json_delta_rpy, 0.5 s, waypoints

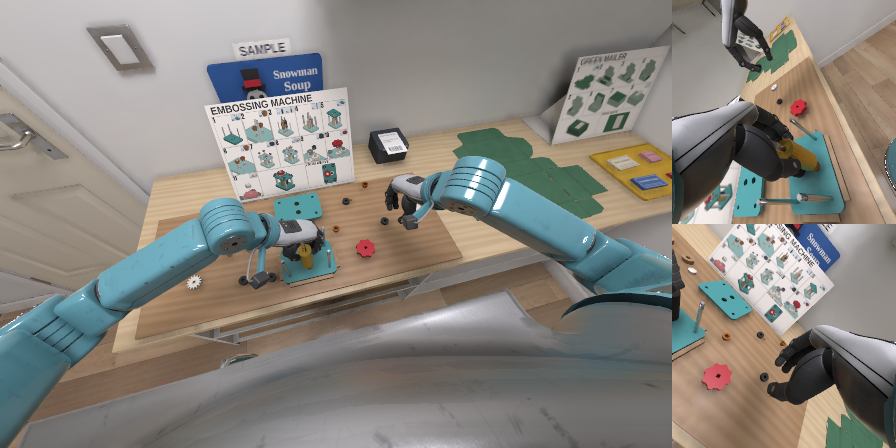R 378 -236 183, 0 0 -100, 100 8 0, 26, tips 15 26 124, 24 67 125, 7 67 126. L 353 -1 132, 0 0 -100, -36 93 0, 27, tips 15 -25 124, 24 -66 125, 6 -68 125. Base. Camera 112 -17 623, 52 -13 -85, -24 -97 0

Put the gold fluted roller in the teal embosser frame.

{"right": {"position": {"x": -0.1, "y": -0.1, "z": 0.0}, "thumb": {"thumb_x": 0.3, "thumb_y": 0.6, "thumb_z": 0.0}, "middle": {"middle_x": -0.1, "middle_y": -0.7, "middle_z": -0.1}}, "left": {"position": {"x": 2.2, "y": 0.6, "z": -15.4}, "rotation": {"roll": 0.1, "pitch": 0.0, "yaw": -0.5}, "grip": 0.12, "thumb": {"thumb_x": 1.0, "thumb_y": -16.0, "thumb_z": -4.0}, "index": {"index_x": -1.6, "index_y": 7.0, "index_z": -1.8}, "middle": {"middle_x": -0.2, "middle_y": 7.1, "middle_z": -2.2}}, "base": {"forward": 0.0, "left": -0.1, "turn_left": 0.0}}
